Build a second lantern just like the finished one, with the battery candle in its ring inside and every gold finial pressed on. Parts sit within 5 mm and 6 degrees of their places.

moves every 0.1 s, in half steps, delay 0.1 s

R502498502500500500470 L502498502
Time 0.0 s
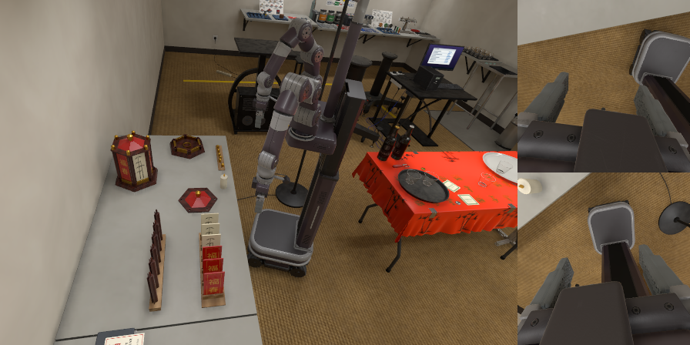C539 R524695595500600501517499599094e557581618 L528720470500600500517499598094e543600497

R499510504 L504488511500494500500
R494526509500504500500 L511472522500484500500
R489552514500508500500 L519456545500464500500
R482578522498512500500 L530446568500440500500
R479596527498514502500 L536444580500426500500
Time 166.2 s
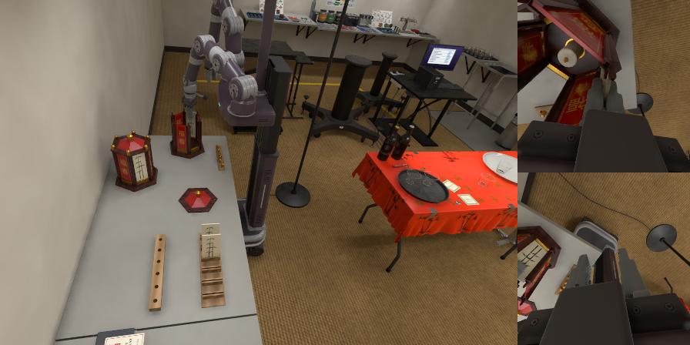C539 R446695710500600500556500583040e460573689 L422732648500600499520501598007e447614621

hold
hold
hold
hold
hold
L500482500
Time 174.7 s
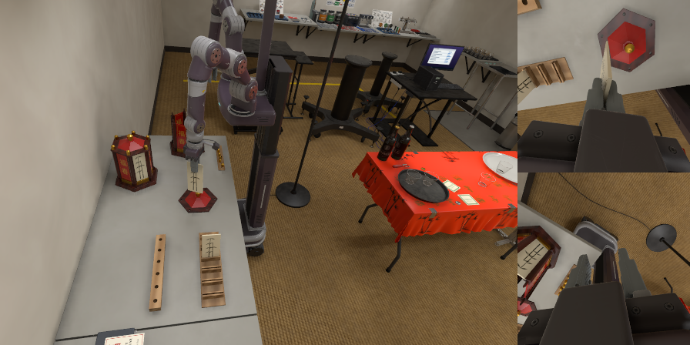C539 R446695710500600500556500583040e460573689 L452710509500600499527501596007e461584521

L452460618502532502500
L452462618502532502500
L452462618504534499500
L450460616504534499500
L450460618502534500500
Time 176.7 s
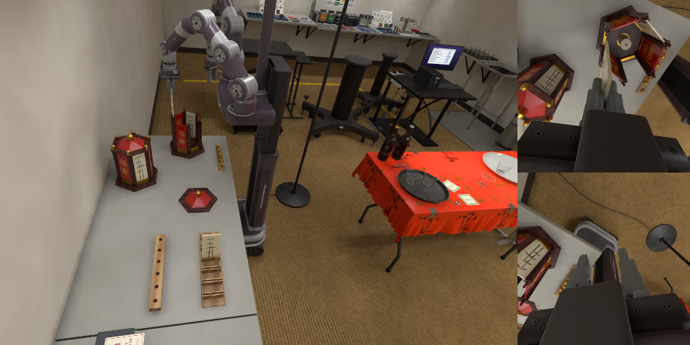C539 R446695711500600500556500583040e460573689 L401683624500600499595500532007e448582595

hold
hold
hold
hold
hold
L504498497
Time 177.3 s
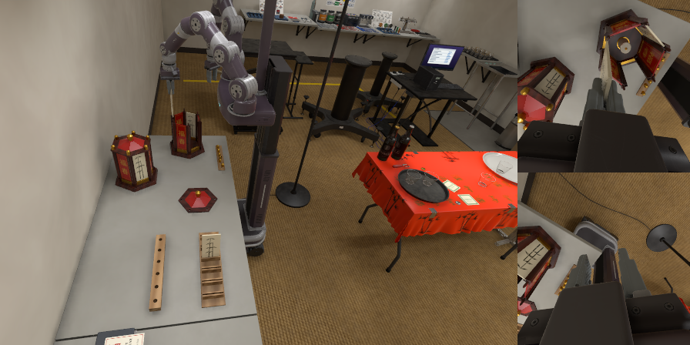C539 R446695710500600500556500583040e460573689 L401683625500600499595500532007e448583596

L505498495
hold
hold
hold
L502510498
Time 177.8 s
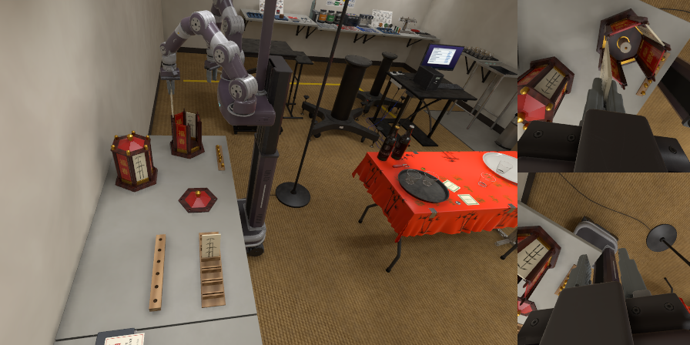C539 R446695710500600500556500583040e460573689 L402683624500600499595500532007e448582596

L504522497
L504530499
L502530500
L502522498
L502514498
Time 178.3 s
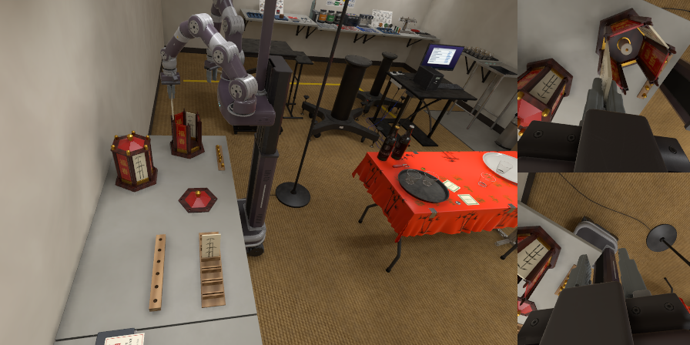C539 R446695710500600500556500583040e460573689 L402691624500600499595500532007e446586597

L504510497
L504510497
hold
hold
hold
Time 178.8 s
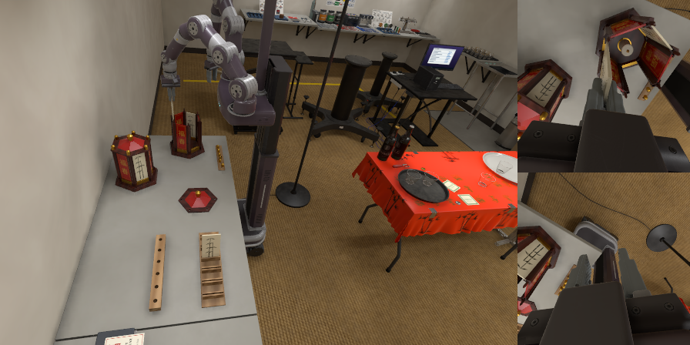C539 R446695710500600500556500583040e460573689 L402693624500600499595500532007e445587598

L502518500
L502540500
L502564498
L502580498
L502588498
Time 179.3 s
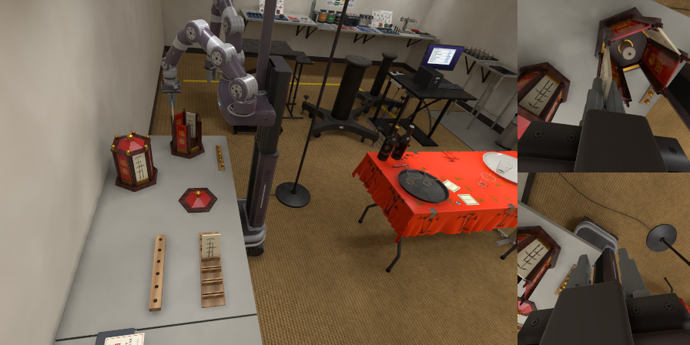C539 R446695710500600500556500583040e460573689 L402706624501600499595500532007e440596600

L502590498
L502586498
L502580498
L502562498
L502544498
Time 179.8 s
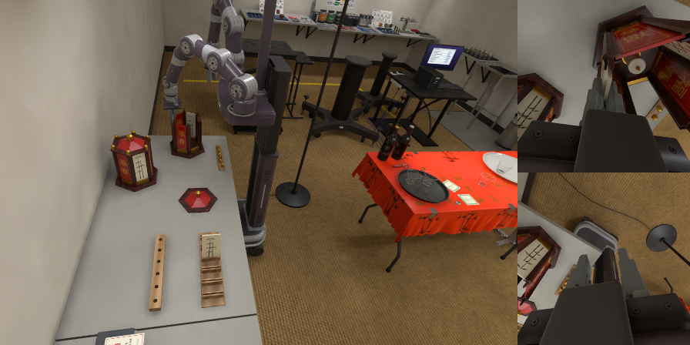C539 R446695710500600500556500583040e460573689 L402729624500600499595500532007e434613604

L502530498
L504522497500500500518
hold
L502502500
hold
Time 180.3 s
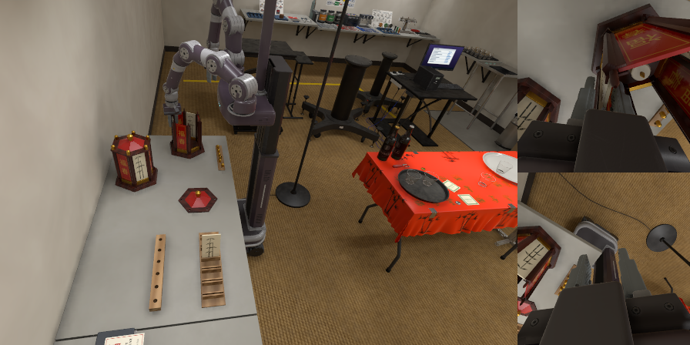C539 R446695710500600500556500583040e460573689 L402734624501600499595500532025e433617605

hold
hold
L504480497
L504458497
L504438497
L503424495
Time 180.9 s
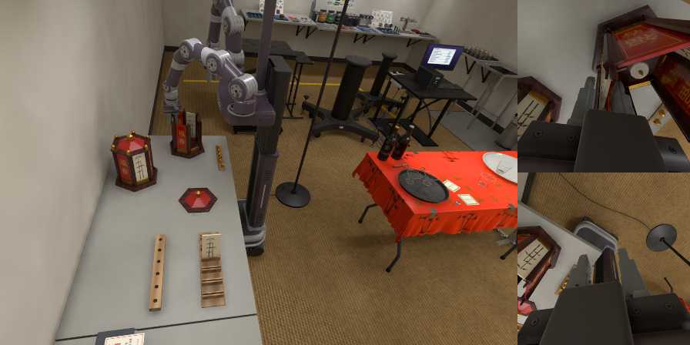C539 R446695710500600500556500583040e460573689 L402728624500600499595500532025e435610604

L509426482500498500500
L517440462500496500500
L531464429500490500500
L543484400500486498500
L550498382500482498500
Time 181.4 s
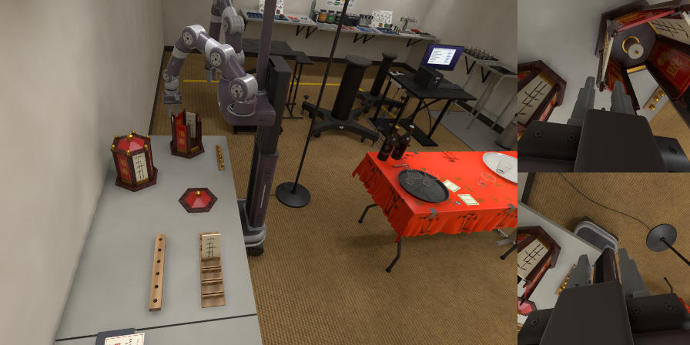C539 R446695710500600500556500583040e460573689 L406713613499600500593501537025e439595594

L551504376500478498500
L553508375498478498500
L553510375498476498500
L553512375498474500500
L553512375498472500500
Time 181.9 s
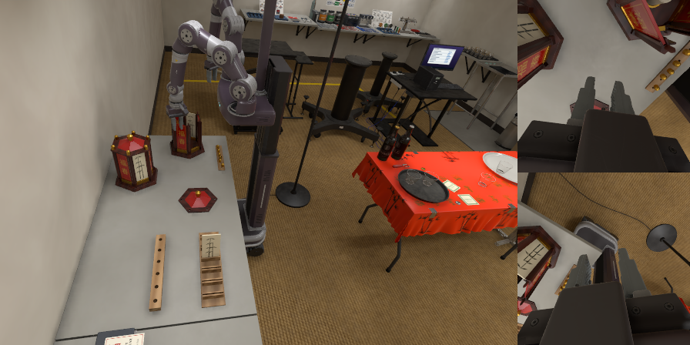C539 R446695710500600500556500583040e460573689 L420715580500600501583500555025e438590574

L555510375498470498500
L555510375500470498500
L553510375500470500500
L549508376500468500500
L546506375498468498500
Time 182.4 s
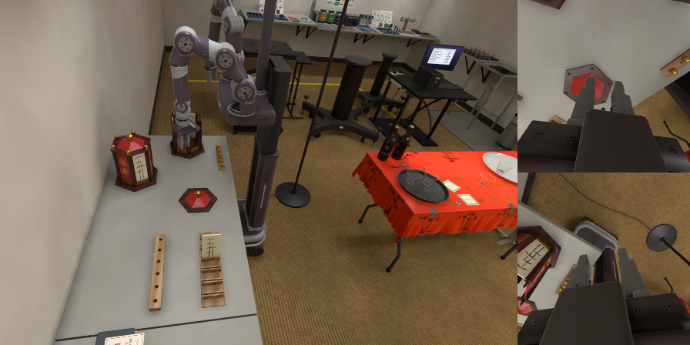C539 R446695710500600500556500583040e460573689 L435718548500600501565499576025e441591545

L548506374498466498500
L548506374498466500500
L548506372498468500500
L548506372498468498500
L548504370500468498500
